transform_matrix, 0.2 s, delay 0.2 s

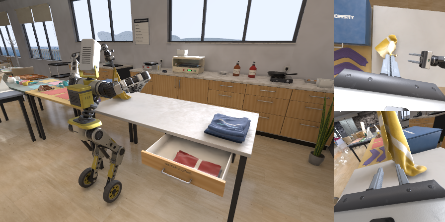R 466 22 983, 9 97 -23, 100 -9 1, 35. L 477 179 1216, 39 -3 -92, -17 -98 -4, 2. Base. Camera -861 -1248 1448, 81 46 -37, 50 -87 1
right matrix: 0.014 0.996 0.092 0.466 0.226 -0.093 0.970 0.022 0.974 0.007 -0.226 0.983; gripper: 0.035
left matrix: 0.903 -0.170 0.394 0.477 -0.170 -0.985 -0.035 0.179 0.394 -0.035 -0.918 1.216; gripper: 0.002
base: 0.000 0.000 0.000

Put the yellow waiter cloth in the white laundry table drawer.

right matrix: -0.043 0.986 -0.162 0.482 0.234 0.167 0.958 0.043 0.971 0.003 -0.238 0.985; gripper: 0.032
left matrix: 0.903 -0.169 0.394 0.477 -0.169 -0.985 -0.036 0.179 0.394 -0.034 -0.918 1.216; gripper: 0.000
